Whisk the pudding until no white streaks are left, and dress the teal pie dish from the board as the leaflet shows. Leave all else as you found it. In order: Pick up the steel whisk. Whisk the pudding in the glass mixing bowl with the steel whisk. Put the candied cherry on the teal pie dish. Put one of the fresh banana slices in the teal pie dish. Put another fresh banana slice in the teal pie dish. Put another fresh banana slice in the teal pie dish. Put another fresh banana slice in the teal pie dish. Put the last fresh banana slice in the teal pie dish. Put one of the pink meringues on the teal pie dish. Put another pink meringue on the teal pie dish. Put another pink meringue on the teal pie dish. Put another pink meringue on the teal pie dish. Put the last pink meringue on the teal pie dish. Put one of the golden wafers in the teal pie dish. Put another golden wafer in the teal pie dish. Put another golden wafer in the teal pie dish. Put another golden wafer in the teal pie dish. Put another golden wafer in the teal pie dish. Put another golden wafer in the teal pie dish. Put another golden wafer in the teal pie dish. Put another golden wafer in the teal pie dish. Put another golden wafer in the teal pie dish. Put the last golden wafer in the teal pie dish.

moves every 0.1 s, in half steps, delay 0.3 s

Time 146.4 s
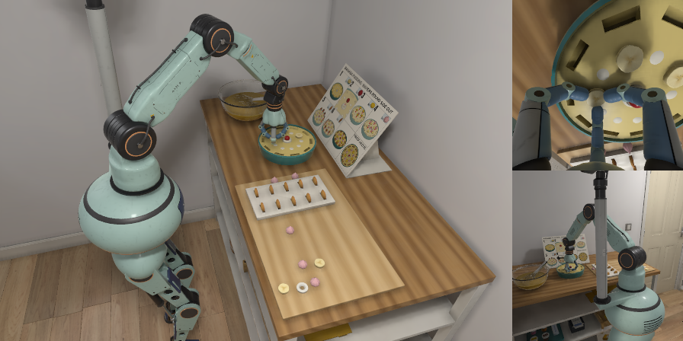C541 R520724565501600500582500443023t500477632i515509631m484509631e470602524

hold
hold
R500500500
hold
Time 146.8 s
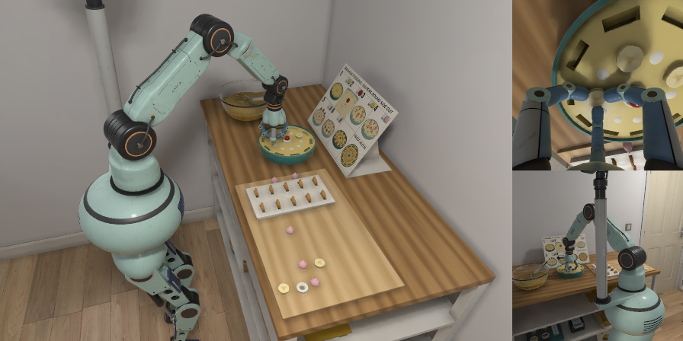C541 R520724565501600500582500443023t500478632i516509632m484509631e470602524

hold
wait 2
Rt500502499i499499499m502499499
Rt500501500i499500500m501500500
Rt500498500i502501500m498501500
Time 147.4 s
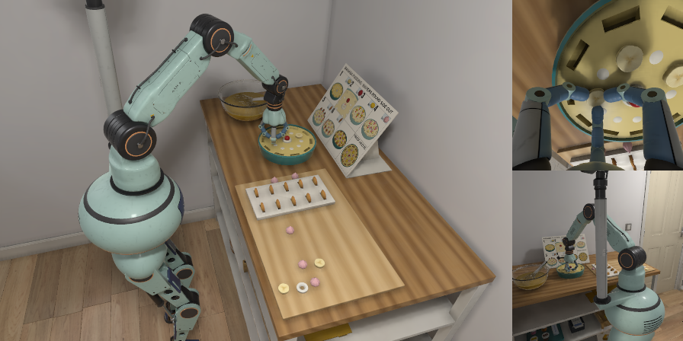C541 R520724565500600500582500443023t500478632i516509632m485509631e470602524

Rt500495500i504502500m496502500
Rt500491500i509505500m491505500
Rt500494500m492504501
Rt500498500m494503501
hold
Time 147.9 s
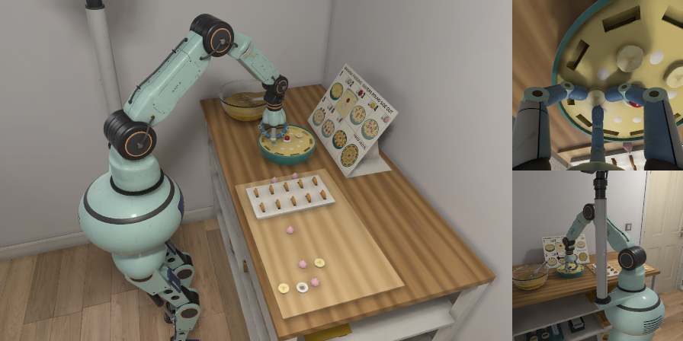C541 R520724565500600500582500443029t500475632i518511632m482510631e470602524

R500498500
R500496500
R501484496
R503462489
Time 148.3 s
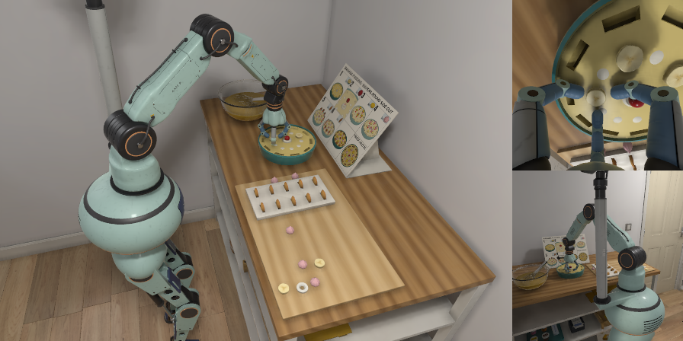C541 R520724565500600500582500443042t500471632i525514632m475514632e470602524

R504446472498498501500
R508442445
R514450422501498502500
R516464403501498502500
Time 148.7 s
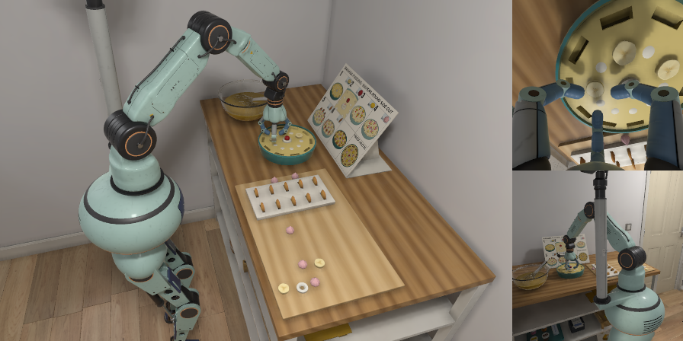C541 R521718563500600500583500444042t500471632i525514632m475514632e469599522

R519478392498498501500
R520490387498496501500
R519498385
R520500383500498500500
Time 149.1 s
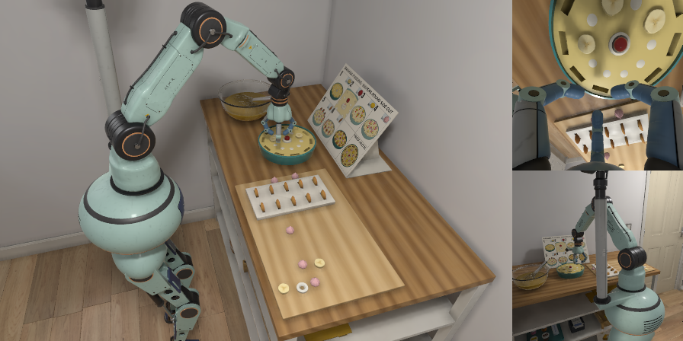C541 R524708544500600501584501445042t500471632i525514632m475514632e466590512

R520502383498496501500
R520504383497496499500
R521504385
R519504385498498501500
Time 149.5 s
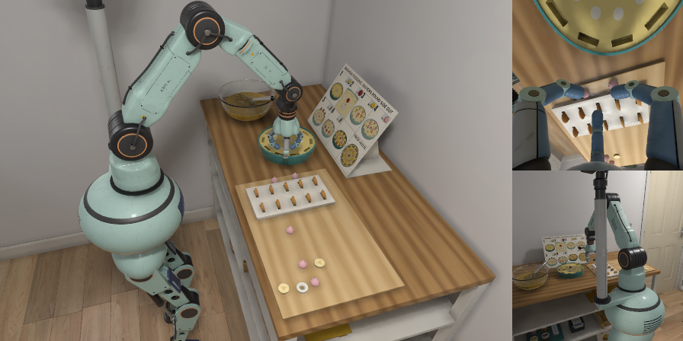C541 R528707519499600501585501447042t500471632i525514632m475514632e467587499

R518506383498496501500
R520506383
R519504385498496501500
R520504383
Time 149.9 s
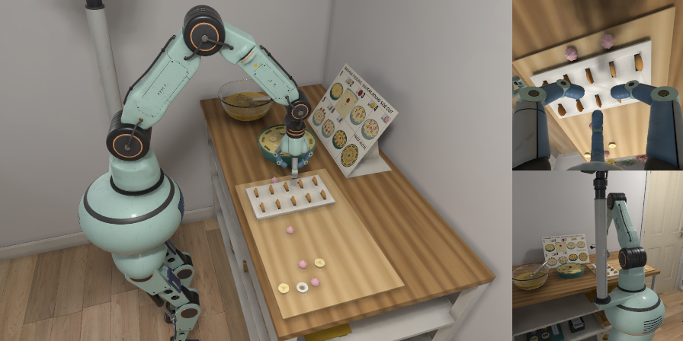C541 R533708493500600501586501449042t500471632i525514632m475514632e469586488

R520506383497498499500
R520506383497496499500
R519508385
R519510385497498499500
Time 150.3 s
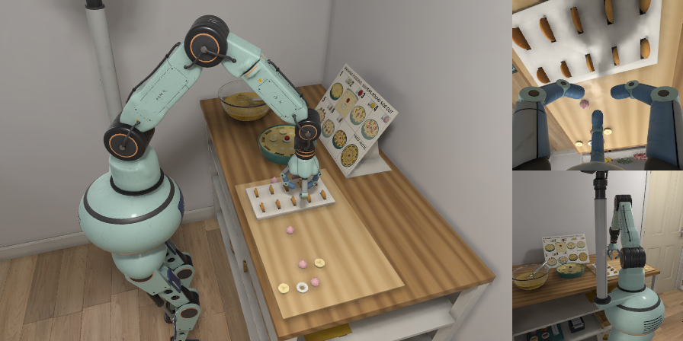C541 R538709468499600501587501451042t500471632i525514632m475514632e473589476

R519516385498496501500
R520526387
R516536397499498498500
R514550410499498498500
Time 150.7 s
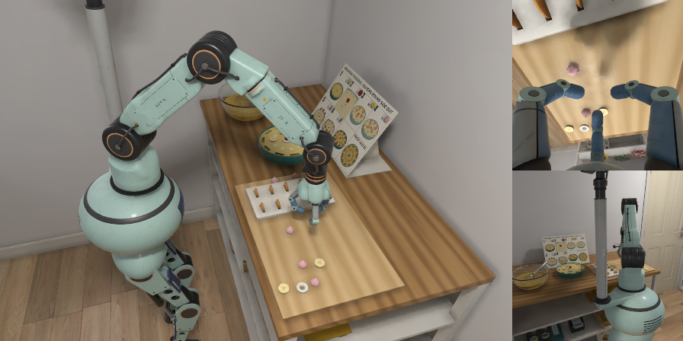C541 R542711442500600500589501454042t500471632i525514632m475514632e477594464

R512552431
R509544455
R506528477
R500512492
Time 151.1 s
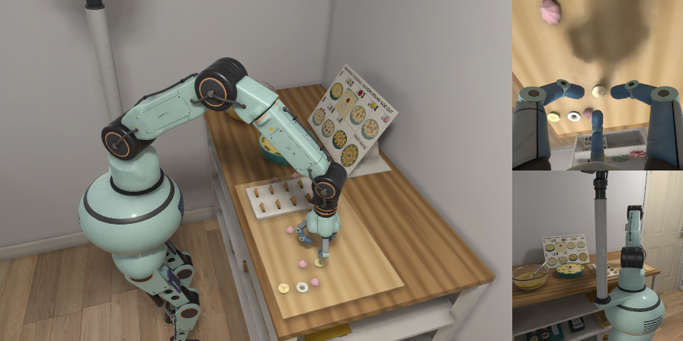C541 R546720421499600501589501455042t500471632i525514632m475514632e482605452

hold
hold
hold
R503510503
